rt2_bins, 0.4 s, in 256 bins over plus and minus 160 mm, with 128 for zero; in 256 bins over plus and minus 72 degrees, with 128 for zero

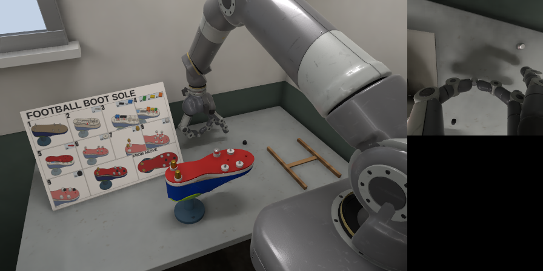R 721 56 48, 0 0 -100, 17 -99 0, 9, tips 0 -18 158, 30 103 171, 0 14 160, -30 102 173. Base. Camera -78 331 656, 76 -28 -59, -36 -93 -2

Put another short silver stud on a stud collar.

0 82 115 181 128 128 130 255 128 129 128 128 124 130 128 128 128 128 125 129 128 128 128
